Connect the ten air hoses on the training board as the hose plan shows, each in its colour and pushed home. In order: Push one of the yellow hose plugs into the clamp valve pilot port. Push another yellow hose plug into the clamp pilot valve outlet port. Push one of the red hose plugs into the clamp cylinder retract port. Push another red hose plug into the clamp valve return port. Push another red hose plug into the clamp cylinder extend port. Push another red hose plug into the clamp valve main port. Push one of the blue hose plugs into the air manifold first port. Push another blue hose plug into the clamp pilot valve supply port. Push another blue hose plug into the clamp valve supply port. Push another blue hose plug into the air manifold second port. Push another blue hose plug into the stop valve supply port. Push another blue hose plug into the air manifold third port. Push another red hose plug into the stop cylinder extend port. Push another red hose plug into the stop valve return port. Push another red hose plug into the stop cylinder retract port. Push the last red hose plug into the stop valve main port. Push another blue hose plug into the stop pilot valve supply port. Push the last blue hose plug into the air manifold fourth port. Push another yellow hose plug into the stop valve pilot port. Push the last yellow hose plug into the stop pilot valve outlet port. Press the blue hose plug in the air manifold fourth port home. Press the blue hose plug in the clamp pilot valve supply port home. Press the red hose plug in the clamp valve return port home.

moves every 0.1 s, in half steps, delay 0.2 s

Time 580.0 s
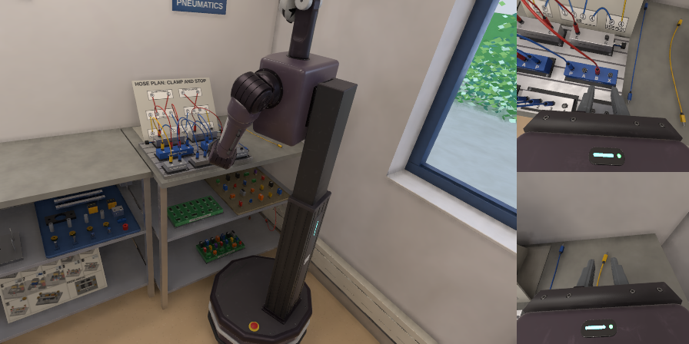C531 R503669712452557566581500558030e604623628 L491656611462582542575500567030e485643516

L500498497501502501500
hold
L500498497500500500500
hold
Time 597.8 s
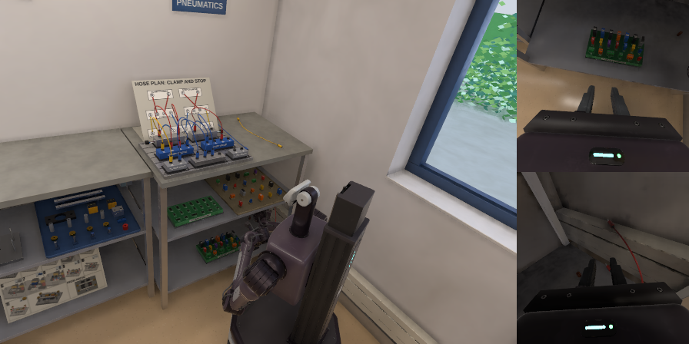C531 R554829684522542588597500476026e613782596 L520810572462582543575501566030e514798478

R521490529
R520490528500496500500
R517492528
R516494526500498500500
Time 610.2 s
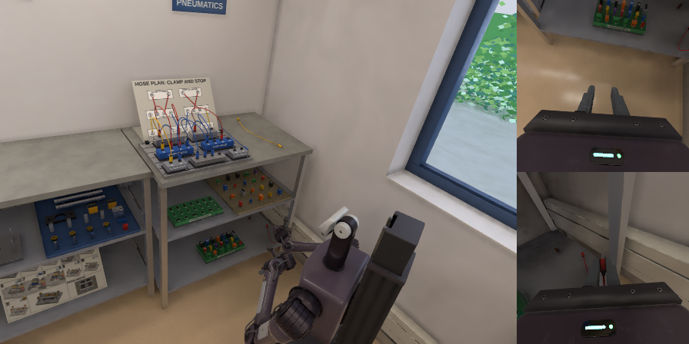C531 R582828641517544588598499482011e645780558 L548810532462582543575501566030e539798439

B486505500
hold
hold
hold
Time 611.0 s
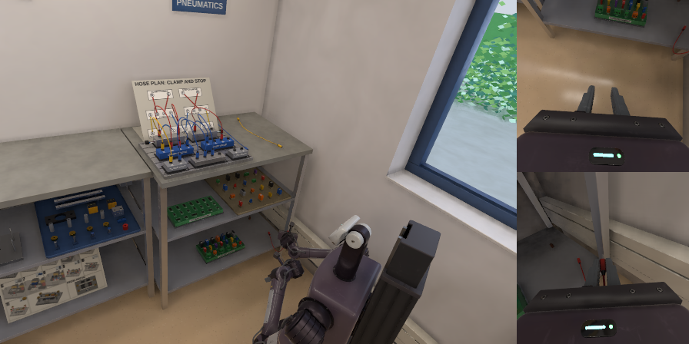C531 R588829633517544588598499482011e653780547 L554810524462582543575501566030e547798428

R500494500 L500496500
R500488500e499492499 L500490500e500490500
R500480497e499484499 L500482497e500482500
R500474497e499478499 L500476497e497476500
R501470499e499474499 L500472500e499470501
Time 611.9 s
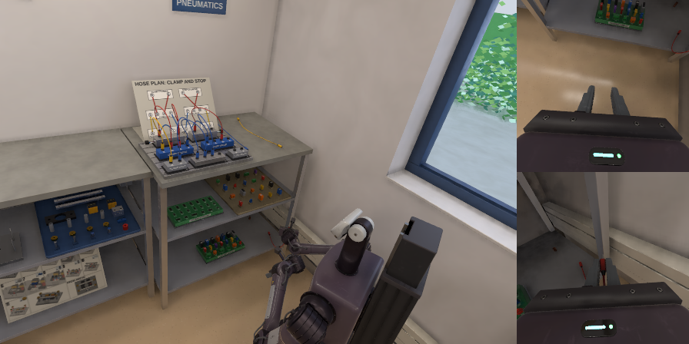C531 R588820633516544588598499482011e653773547 L554802524462582543575501566030e547791428

R501450499e500458500 L499450499e504460502
R501454499e499460499 L501456499e500458503
R500458500e497460500 L500460500e499458501
R499458499e497462500 L499460499e499458501
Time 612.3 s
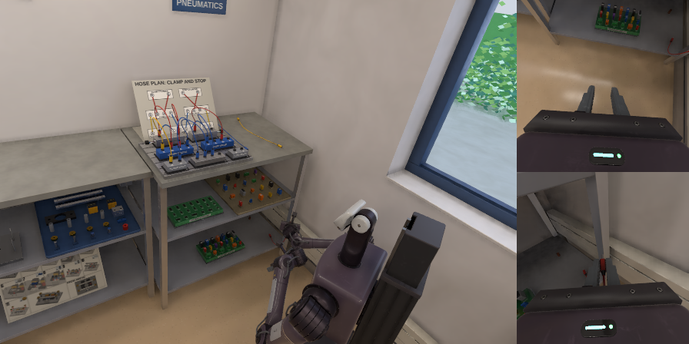C531 R588810633517544588598499482011e654763548 L554791524462582543575500566030e548782429

R500458497e499462499 L499458499e499460501
R500456497e499462499 L500456497e500460500
R501456499e499460499 L501456499e501460501
R500458500e499462499 L501460499e499458501
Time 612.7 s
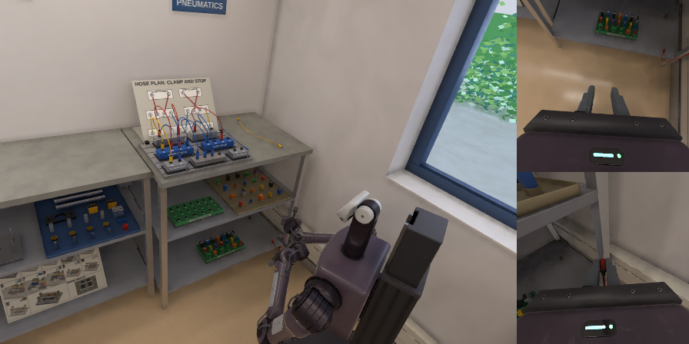C531 R588801633516544588598499482011e654754548 L554782524462582543575501566030e548773429

R500458500e499462499 L500460500e499458501
R500458497e499462499 L499460499e499458501
R500458497e499462499 L500460497e499458501
R500456497e499460499 L500456497e500458500
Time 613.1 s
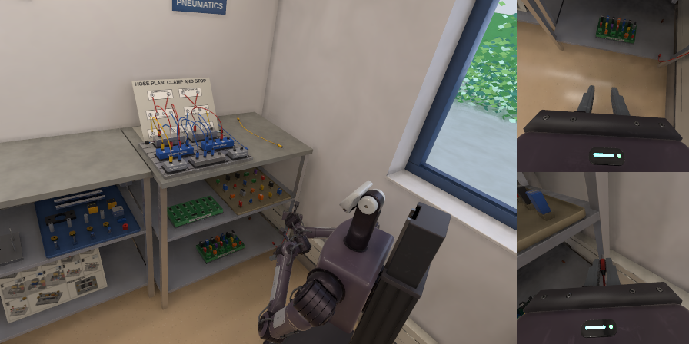C531 R588792633516544588598499482011e654745548 L554773524462582543575501566030e548764429

R500456500e497460500 L501456499e499458501
R500458500e497462500 L501458499e499458501
R501456499e499462499 L499458499e501460501
R500454497e499462499 L499458499e501460501
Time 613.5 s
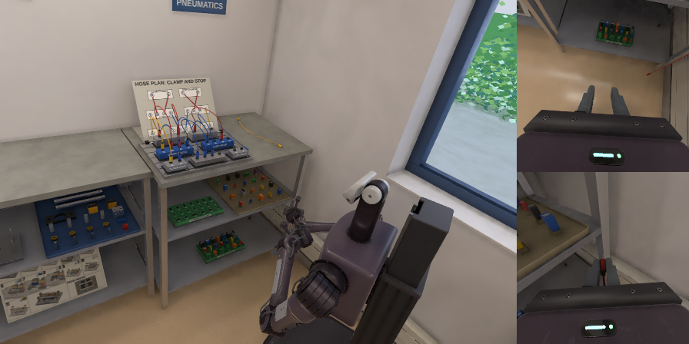C531 R588783633517544588598499482011e654736548 L554764524462582543575501566030e548755429

R500456497e499462499 L501458499e500460503
R500458497e497462500 L501460499e499460501
R501460499e497462500 L500460497e499460501
R500460500e497462500 L500460497e499458501
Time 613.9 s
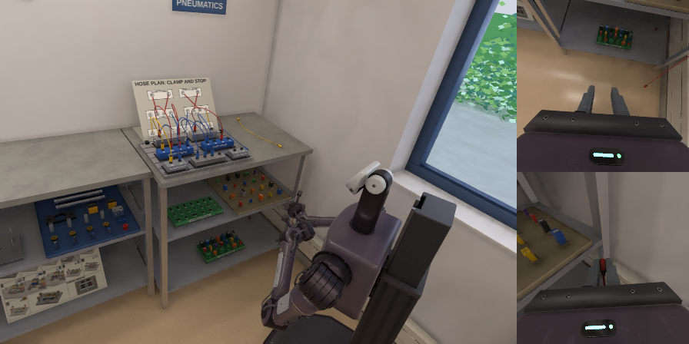C531 R588774633517544588598499482011e654727548 L554755524462582543575501566030e548746429

R500456500e499462499 L499458499e500458503
R500456497e499462499 L500458500e500458503
R500456497e499462499 L501458499e500458503
R500458497e497462500 L500460497e499458501
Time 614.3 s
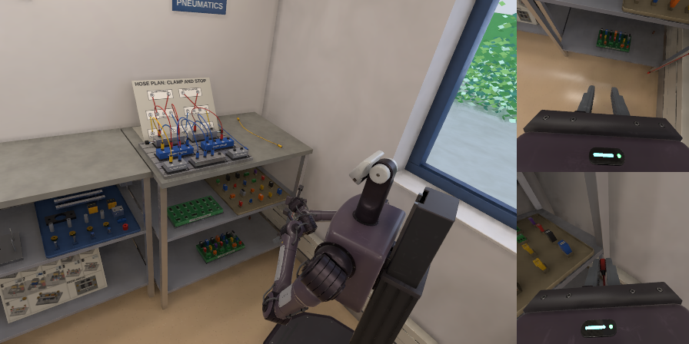C531 R588765633516544588598499482011e654718548 L554746524462582543575501566030e548737429

R501456499e497462500 L500458497e499458501
R501456499e499462499 L500458497e499458501
R500456497e499462499 L501458499e499458501
R500458497e497462500 L501460499e499458501
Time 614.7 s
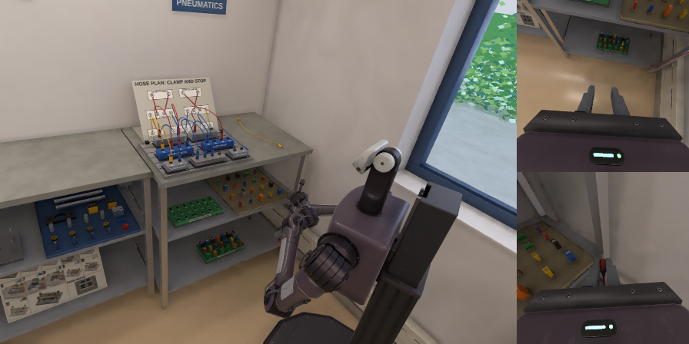C531 R588756633517544588598499482011e654709548 L554737524462582543575501566030e548728429

R500458497e497460500 L500458497e500458503
R500456500e497460500 L500456497e500458503
R501456499e497462500 L500458497e500458503
R500456497e499462499 L499458499e500458503
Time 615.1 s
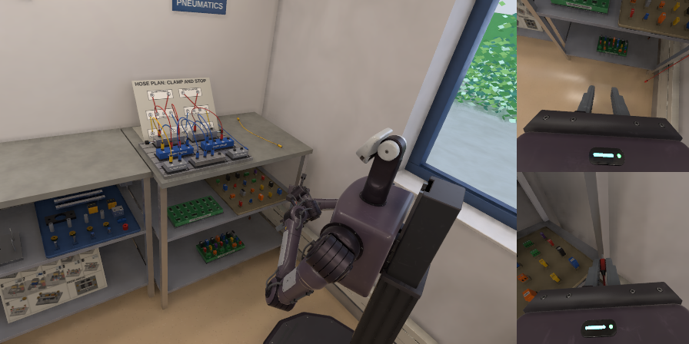C531 R588747633517544588598499482011e654700548 L554728524462582543575501566030e548719429

R500458497e497462500 L500458500e499458501
R500456497e497462500 L501456499e500458503
R501456499e496462498 L500460497e499458501
R500462497e494464497 L500464497e494458500
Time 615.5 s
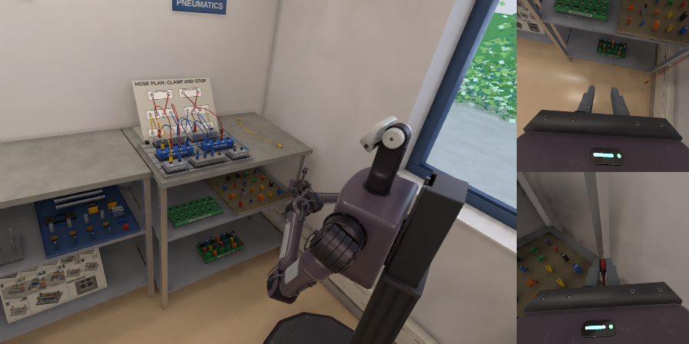C531 R588738633517544588598499482011e654691548 L554719524462582543575501566030e548710429

R500468497e494466497 L500470497e490458498
R500474497e494474497 L500476497e494466500
R499482499 L501482499
R500488497e497494500 L501488499e500490503
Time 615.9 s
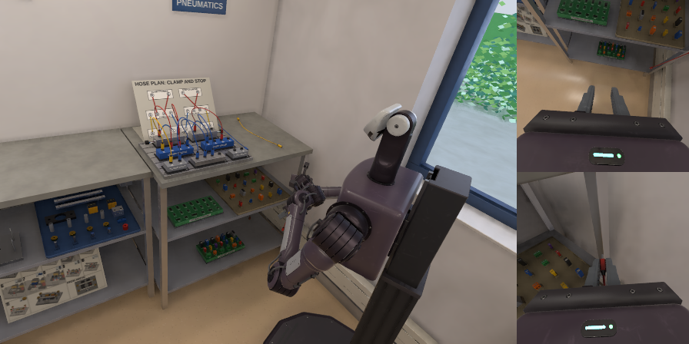C531 R588730633517544588598499482011e653683547 L554712524461582543575501566030e547701428

R501492499
hold
hold
hold
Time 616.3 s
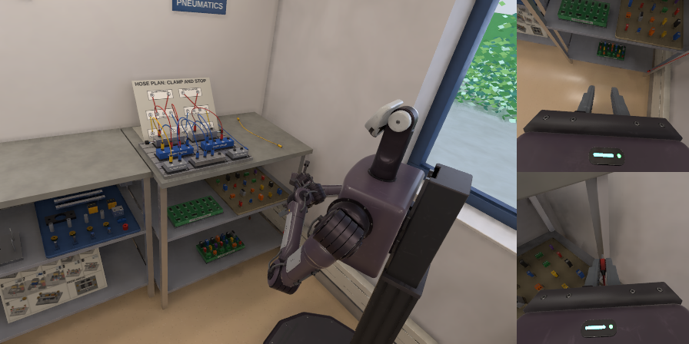C531 R588729633517544588598499482011e653680547 L554710524462582543575501566030e547698428

hold
hold
hold
hold
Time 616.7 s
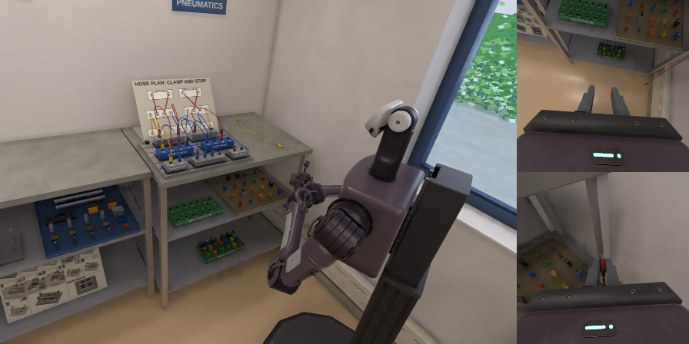C531 R588729633517544588598499482011e653680547 L554710524462582543575501566030e547698428

hold
hold
hold
hold
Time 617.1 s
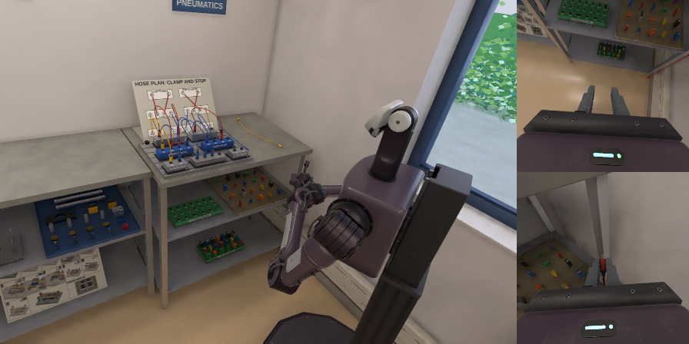C531 R588729633517544588598499482011e653680547 L554710524462582543575501566030e547698428

hold
hold
hold
hold
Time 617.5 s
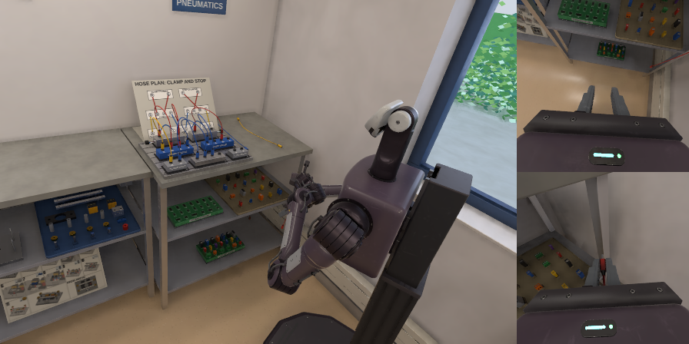C531 R588729633517544588598499482011e653680547 L554710524462582543575501566030e547698428

hold
hold
hold
hold
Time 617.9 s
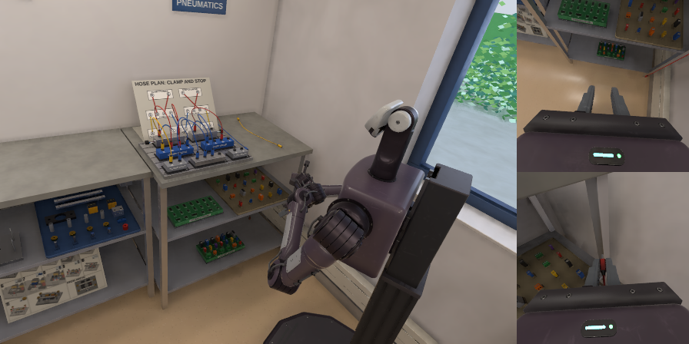C531 R588729633517544588598499482011e653680547 L554710524462582543575501566030e547698428

hold
hold
hold
hold
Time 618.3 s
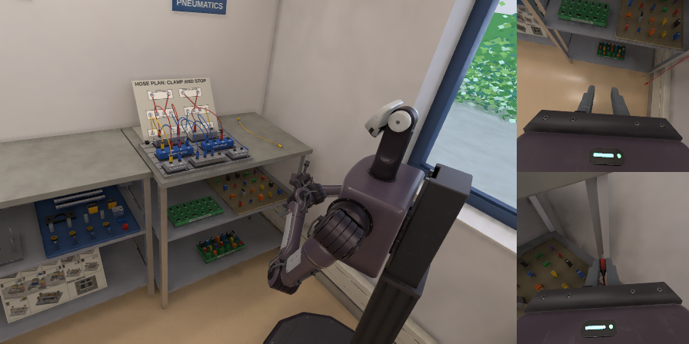C531 R588729633517544588598499482011e653680547 L554710524462582543575501566030e547698428

hold
hold
hold
hold
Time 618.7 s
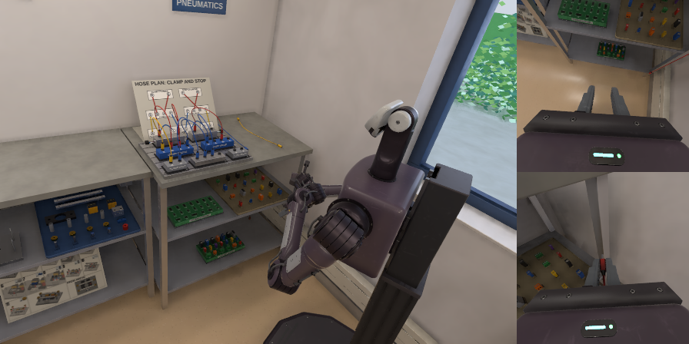C531 R588729633517544588598499482011e653680547 L554710524462582543575501566030e547698428

R500494497 L500496497
R500486497e497490500 L500488497e500488503
R500474497e497478500 L500476497e500476503
R500464497e496468498 L500466497e499464501
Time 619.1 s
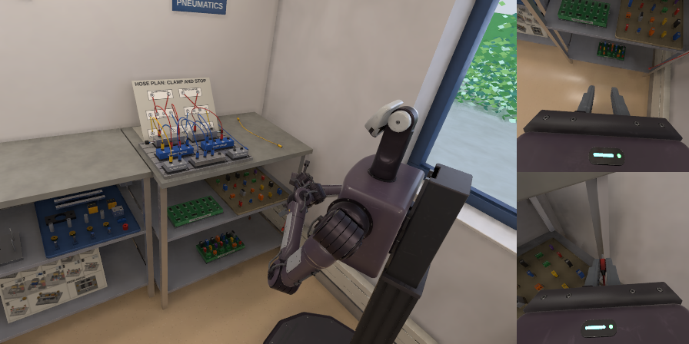C531 R588728633517544588598499482011e653680547 L554710524462582543575501566030e547698428

R500458497e497462500 L500458497e500458503
R500450497e499458501 L501450499e503456503
R500444497e501456501 L501446499e507458505
R501450499e500460500 L500452497e503458503
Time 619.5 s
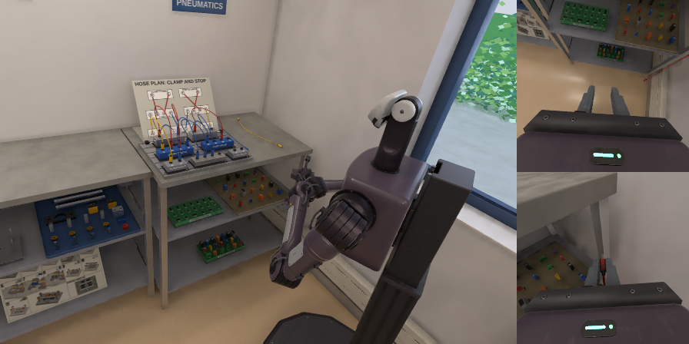C531 R588720633517544588598499482011e653673547 L554702524462582543575501566030e547691428

R501456499e497462500 L500458497e499458501
R500458497e497462500 L500460497e499458501
R500456497e497462500 L500458497e500458503
R500456497e499462499 L500456497e500458503
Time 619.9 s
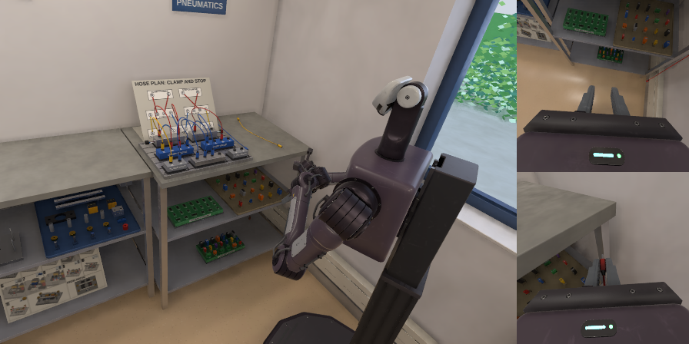C531 R588710633517544588598499482011e654663548 L554691524462582543575501566030e548682429

R500458497e496462498 L500458497e500458503
R501456499e497462500 L500458497e500458503
R500458497e499462499 L500460497e499458501
R500458497e499462499 L500458497e499458501
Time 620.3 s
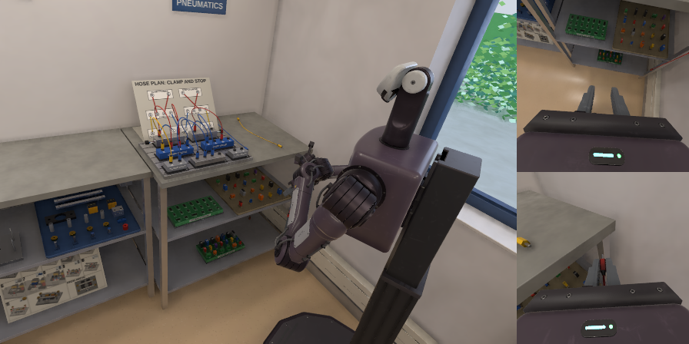C531 R588701633517544588598499482011e654654548 L554682524462582543575501566030e548673429

R500456497e497462500 L500458497e500458503
R500456497e497462500 L500458497e500458503
R500456497e497462497 L500460497e497458503
R501456499e497462497 L500458497e497458503
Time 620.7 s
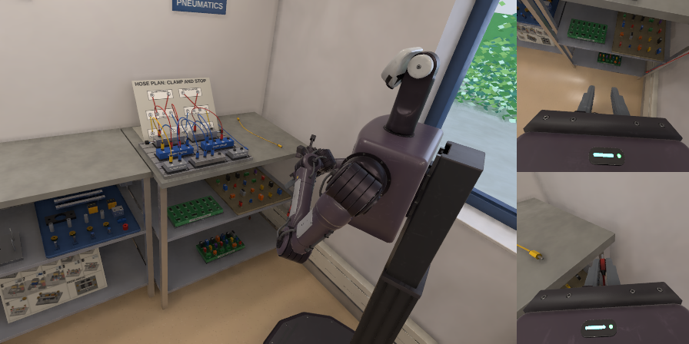C531 R588692633517544588598499482011e654645548 L554673524462582543575501566030e548664429

R503456497e499462499 L500458497e500458503
R502458496e497462500 L500460497e500458503
R500458497e496462498 L500460497e497458503
R500458497e496462498 L500458497e497458503
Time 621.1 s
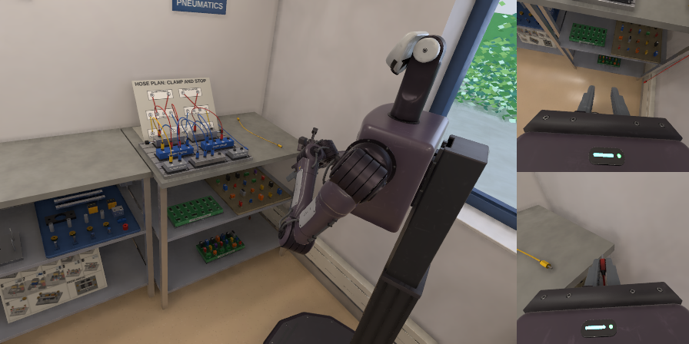C531 R588683633517544588598499482011e654636548 L554664524462582543575501566030e548655429

R500464497e494464497 L500464497e494458503
R500474497e493470495 L502474496e490460501
R500484497 L502486496
L501494499
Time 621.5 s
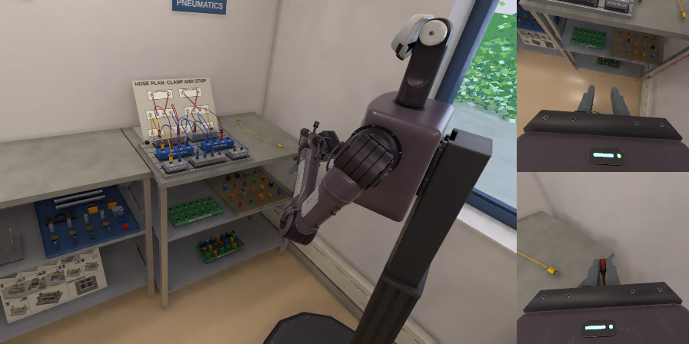C531 R588675633517544588598499482011e654627547 L554656524462582543575501566030e548646428

hold
hold
hold
hold
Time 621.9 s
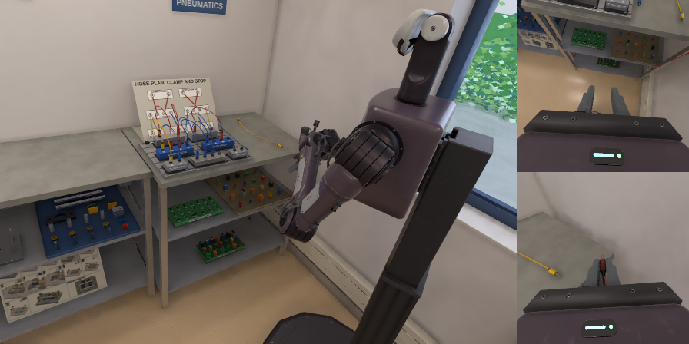C531 R588674634517544588598499482011e653625547 L554655524462582543575501566030e547643428

hold
hold
hold
hold
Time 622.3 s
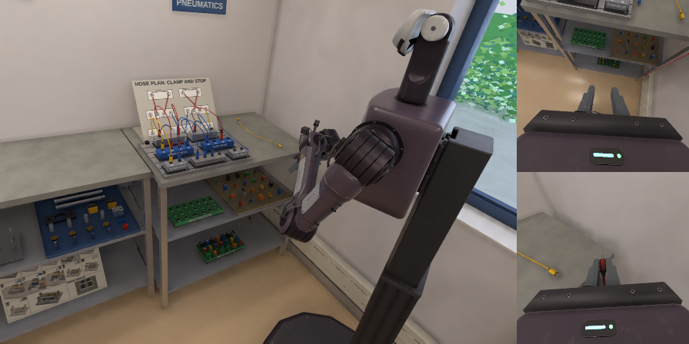C531 R588674633517544588598499482011e653625547 L554655524462582543575501566030e547643428

hold
hold
hold
hold
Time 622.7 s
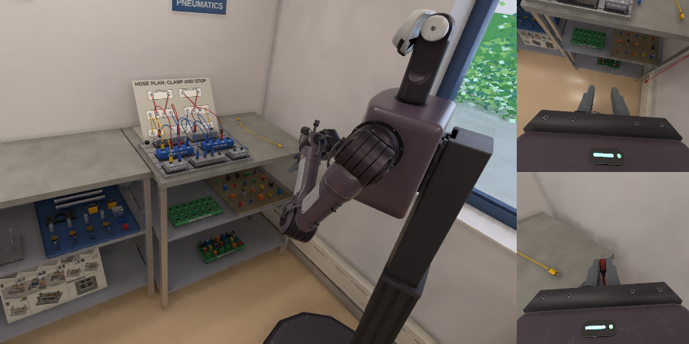C531 R588674633517544588598499482011e653625547 L554655524462582543575501566030e547643428

hold
hold
hold
hold
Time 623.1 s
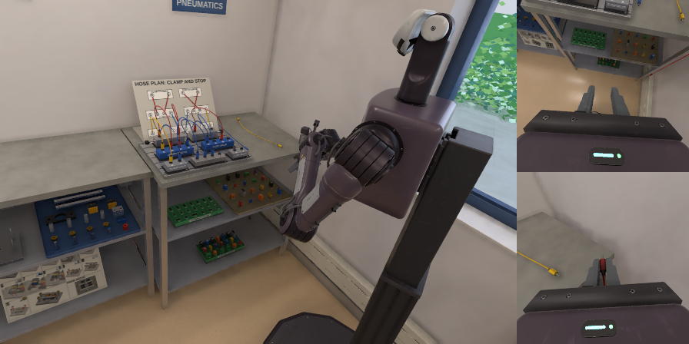C531 R588674633517544588598499482011e653625547 L554655524462582543575501566030e547643428

hold
hold
hold
hold
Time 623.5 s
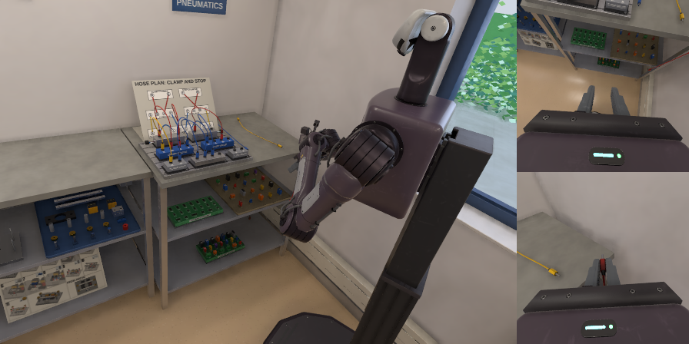C531 R588674633517544588598499482011e653625547 L554655524462582543575501566030e547643428

hold
hold
hold
hold
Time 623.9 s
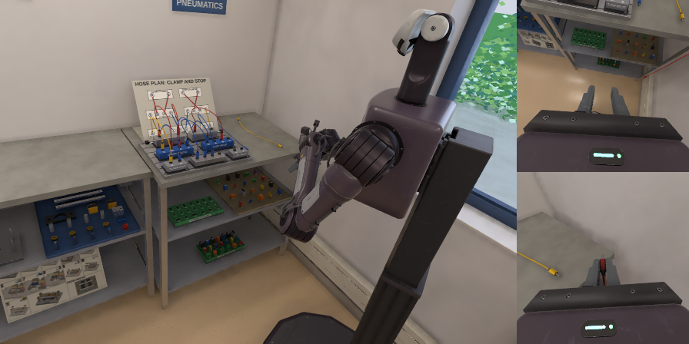C531 R588674633517544588598499482011e653625547 L554655524462582543575501566030e547643428

hold
hold
hold
hold
